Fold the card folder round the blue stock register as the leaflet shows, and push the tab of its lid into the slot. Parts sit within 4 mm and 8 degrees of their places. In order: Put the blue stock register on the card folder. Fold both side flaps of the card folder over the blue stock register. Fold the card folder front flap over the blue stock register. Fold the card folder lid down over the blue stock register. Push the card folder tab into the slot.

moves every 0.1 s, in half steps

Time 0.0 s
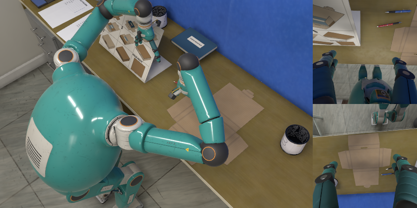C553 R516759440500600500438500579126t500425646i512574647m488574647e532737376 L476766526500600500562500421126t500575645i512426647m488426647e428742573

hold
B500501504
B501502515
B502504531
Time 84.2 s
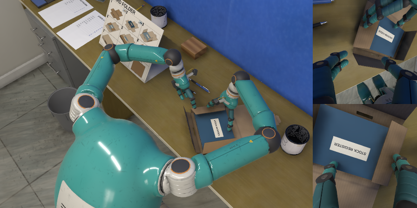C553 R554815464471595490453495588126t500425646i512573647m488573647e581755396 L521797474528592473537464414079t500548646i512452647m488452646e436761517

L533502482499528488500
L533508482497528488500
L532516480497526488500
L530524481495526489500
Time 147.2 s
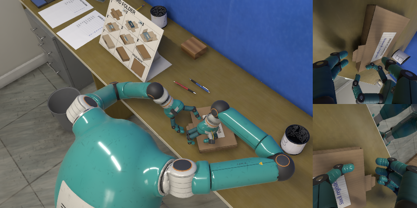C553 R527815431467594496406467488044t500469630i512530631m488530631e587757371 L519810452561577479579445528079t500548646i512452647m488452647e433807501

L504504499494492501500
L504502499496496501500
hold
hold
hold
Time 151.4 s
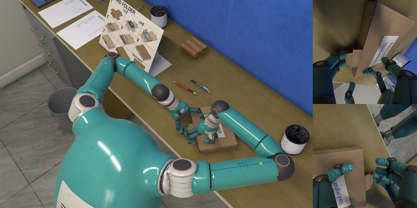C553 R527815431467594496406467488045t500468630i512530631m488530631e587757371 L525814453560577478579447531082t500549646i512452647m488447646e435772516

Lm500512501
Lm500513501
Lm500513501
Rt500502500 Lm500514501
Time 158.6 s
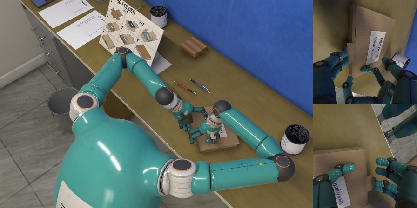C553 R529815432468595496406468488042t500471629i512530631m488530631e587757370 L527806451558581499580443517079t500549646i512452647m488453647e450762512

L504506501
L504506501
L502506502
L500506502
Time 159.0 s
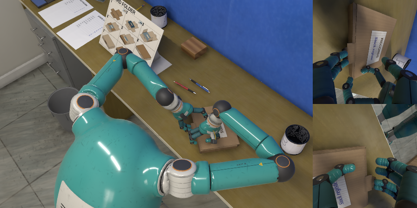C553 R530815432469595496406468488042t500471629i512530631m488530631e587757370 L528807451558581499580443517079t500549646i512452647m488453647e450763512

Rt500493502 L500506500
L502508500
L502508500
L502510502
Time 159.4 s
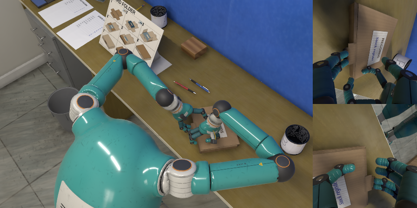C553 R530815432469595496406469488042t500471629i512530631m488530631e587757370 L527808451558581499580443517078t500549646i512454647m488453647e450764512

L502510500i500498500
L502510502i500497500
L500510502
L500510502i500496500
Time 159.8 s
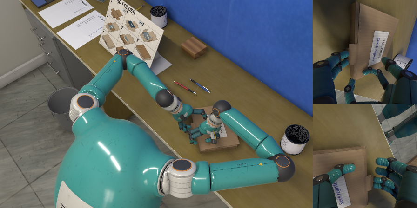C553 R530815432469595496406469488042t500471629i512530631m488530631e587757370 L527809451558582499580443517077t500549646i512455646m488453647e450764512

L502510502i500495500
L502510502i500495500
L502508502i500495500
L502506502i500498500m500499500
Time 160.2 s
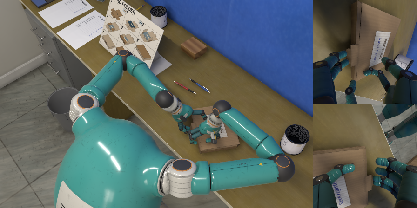C553 R530815432469595496406469488042t500470629i512530631m488530631e587757370 L527810451558582499580443517080t500549646i512450646m488454647e449765512

L504508501i500501500
Li500502500
Li500503500
L502504502m500499500
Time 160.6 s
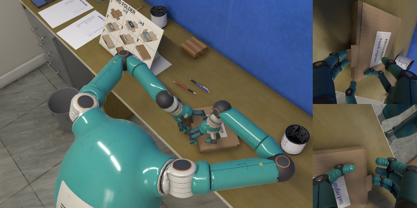C553 R530815432469595496406469488043t500470629i512530631m488530631e587757370 L527811451558582499580443517080t500549646i512451646m488453647e450766512

Li500503501
hold
Li500503501
hold
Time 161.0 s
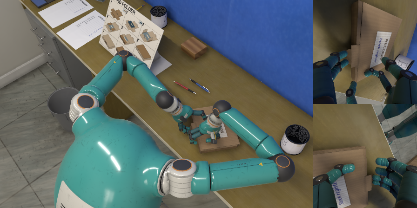C553 R530815432469595496406469488043t500470629i512530631m488530631e587757370 L527811451558582499580443517079t500549646i512452647m488453647e449766512

Li500503500
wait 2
L505500503i500503500
L507502503
Rt500495503 L507502503
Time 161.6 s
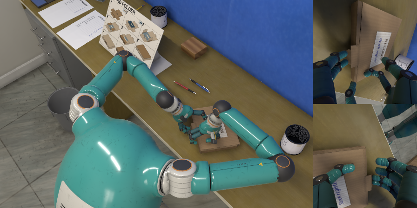C553 R530815432469595496406469488043t500470629i512530631m488530631e587757370 L528811451558582499581443517080t500549646i512452647m488452647e450766512

L507504503
L509504502i500504500m500501500
Rt500495502 L508504500
L506504501e504494499
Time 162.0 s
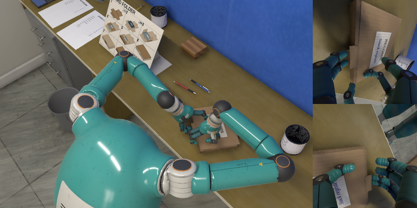C553 R530815432469595496406469488042t500470629i512530631m488530631e587757370 L528812451558582499581443517080t500549646i512452647m488452647e450766512

L507504503
L509504502
L509504502
L509504502
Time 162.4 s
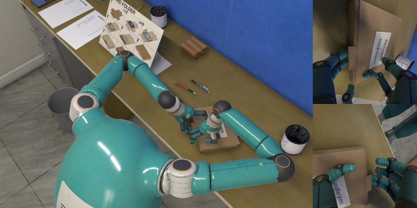C553 R530815432469595496406469488042t500470629i512530631m488530631e587757370 L529812451558582499581443517079t500549646i512453646m488452647e450766512

L509504502
L509504502m500502500
R502516500t500494502
L508502500
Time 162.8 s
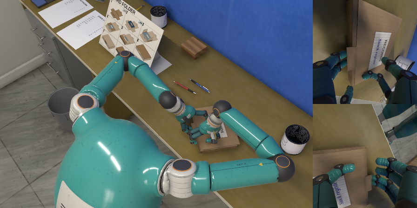C553 R530815432469595496406469488042t500470629i512530631m488530631e587757370 L530813452558582499581443517079t500549646i512453646m488452646e451766511

L508502500
hold
Lm500503500
hold
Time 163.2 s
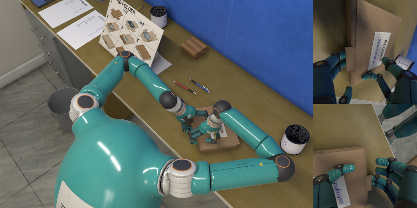C553 R530815432469595496406469488042t500470629i512530631m488530631e587757370 L531813452558582499580443517079t500549646i512453647m488452646e451766511

Li500502500
L504502501
Lm500503500
Li500501500
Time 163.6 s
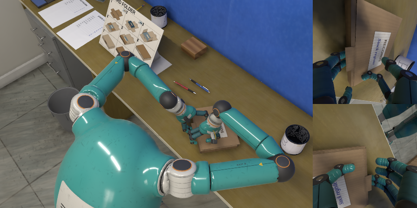C553 R530815432469595496406469488042t500470629i512530631m488530631e587757370 L531813452558581499580443517079t500549646i512453646m488452646e451766511

hold
Lm500503500
R502514500 L502500502
L500500500
R502512500 L496500501i500500501m500504501
R500510500 L494500499
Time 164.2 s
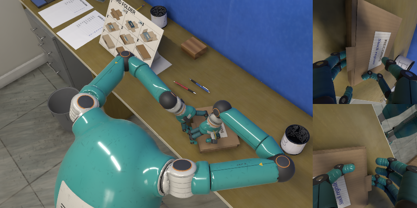C553 R530815432469595496406468488043t500470629i512530631m488530631e587757370 L530813451558581499580443517079t500549646i512453647m488452646e451766511

R498510498 L494500499
R498508498 L494500499i500500499m500503500
R498508498 L492500500
R498508498 L492500500
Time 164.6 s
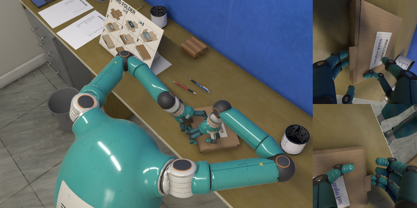C553 R529815432468595496406468488045t500468630i512530631m488530631e587757370 L529813451558581499580443517078t500549646i512453647m488454647e450766512

R496508499 L492502500i500499500m500501500
Rt500498501 L492502500
R496508499 L492500500m500499500
R494506499t500500501 L494500499m500498500
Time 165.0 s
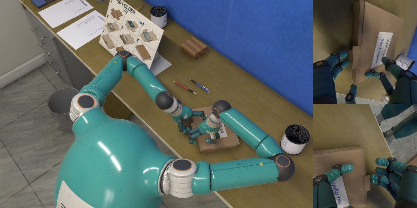C553 R529815432468595496406468488046t500466630i512530631m488530631e587758370 L527813451558581499580443517078t500549646i512452647m488454647e449766512

R494508499 L494502499
R494508499t500501501 L492502500
R491508498t500502501 L492500500
R491506498 L494500499
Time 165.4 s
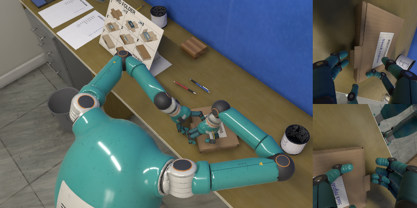C553 R528815431468595496406468488047t500466631i512530631m488530631e587758371 L525813451558581499580443517079t500549646i512452647m488453647e448767513

R491506498t500503501 L496500499
R491506498
Rt500503500 L498500500
Rt500504500
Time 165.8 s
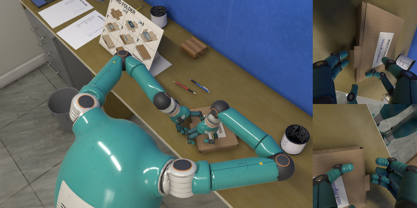C553 R527815431468595496406467488046t500467631i512530631m488530631e587758371 L524813451558581499580443517079t500549646i512452647m488453647e448767513

hold
R496508499
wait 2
Rt500503500 L502500500
Rt500503499 L504500499498502502500
L504500499499504506500
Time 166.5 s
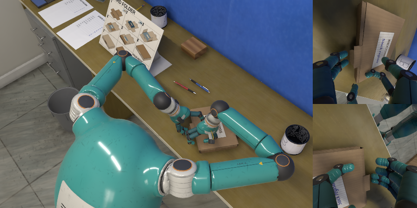C553 R527815431468595496406468488044t500469631i512530631m488530631e587758371 L525813451557582498581444517079t500549646i512452647m488453647e448767513

L504502499499506506500
L505504497498506509500
L505504497498506511500
R495506497 L508502498498508511500
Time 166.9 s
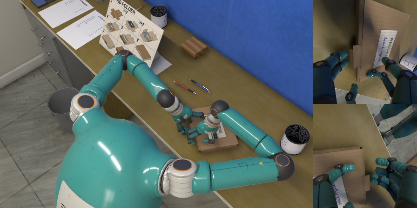C553 R527815431468595496406467488043t500470630i512530631m488530631e587758371 L526813450552585495585449514079t500549646i512452647m488453647e450765512

L508502500498508511500
Rt500501500 L508504500498508511500
L508504498498508509500
L508504498498508509500
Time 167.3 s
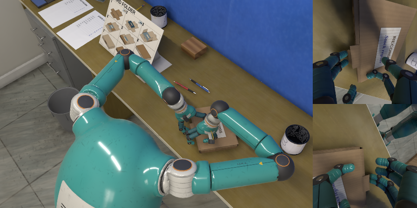C553 R527815431467594496406467488043t500470630i512530631m488530631e587758371 L527814450545589491589456509079t500549646i512452647m488453647e452764511

L508502498498506509500e511488495
Rt500501501 L508502498498506509500
L508504498498506511500
L508506498498506511500i500501500
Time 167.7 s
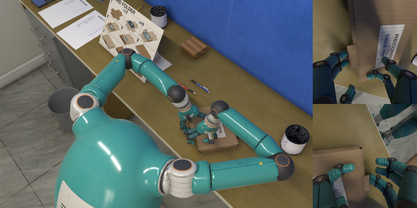C553 R527815431467594496406467488043t500469630i512530631m488530631e587758371 L529815449538592488593463505079t500549646i512452647m488453647e454762510

Rt500501500 L508504498498506509500
L508504500499506506500
L509506502499504506500i500502500
L509506502501502506500
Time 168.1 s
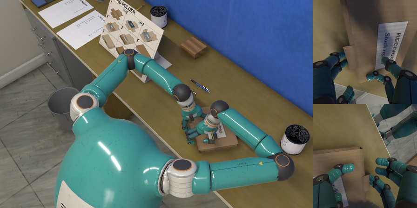C553 R527815431468594496406467488043t500469630i512530631m488530631e587758371 L530816449532594485595468501079t500549646i512451646m488453647e457762509

Rt500500501 L508506500501502506500
L506504499
L504504501
L504502501
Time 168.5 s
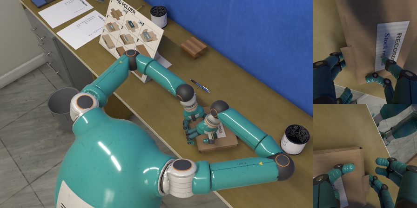C553 R527815431467594496406467488044t500469631i512530631m488530631e587758371 L531817449529595486596471500080t500549646i512451646m488453647e459762507

Li500503501
hold
Li500503500
Li500503500
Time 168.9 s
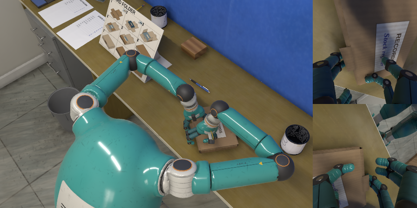C553 R527815431467594496406467488044t500469631i512530631m488530631e587758371 L531817449529595486596471500079t500549646i512452647m488452647e459762507

hold
Li500503500
hold
R498508498 L500500502498502502500
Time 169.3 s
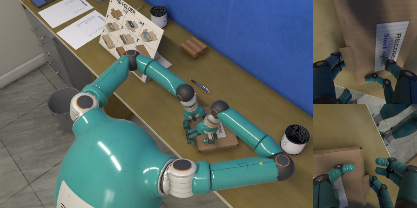C553 R527815431467594496406467488044t500469631i512530631m488530631e587758371 L531817449529595486596471500079t500549646i512453647m488452647e459762507

R498510498t500500499 L502500502497502505500
Rt500500499 L502498502495502505500
R498510498t500499500 L502496500495504505500
R498510498t500500501 L502496500495506507500
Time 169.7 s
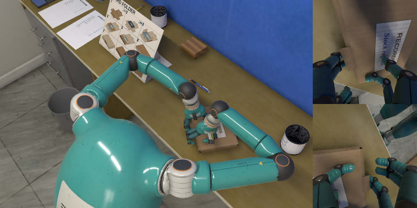C553 R527815431468595496406468488043t500469629i512530631m488530631e587758371 L532816449525595482597475499079t500549646i512453647m488452647e459762507

L504494501495506507500
L506494501495504505500
Rt500499502 L506496501i500502499
L504496501498502502500
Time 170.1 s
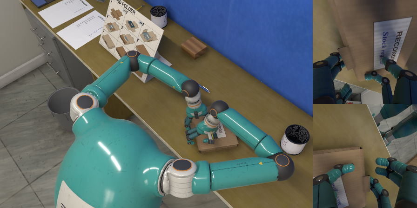C553 R527815431468595496406468488044t500469630i512530631m488530631e587758371 L532816449521595478597478497080t500549646i512451647m488452647e460762506

L507494503
L507494503498500500500i500504500
L505494503500500498500m500502499
L505496503500500498500
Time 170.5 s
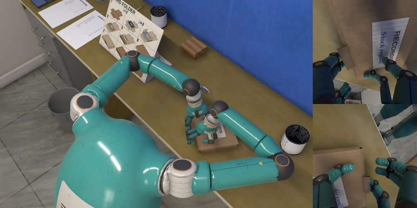C553 R527815431468595496406468488044t500469630i512530631m488530631e587758371 L533815449521595477597478497080t500549646i512451646m488451647e460762506

Li500505500
hold
Li500506500
Lm500503500
hold
Li500506501
L504498501m500503501
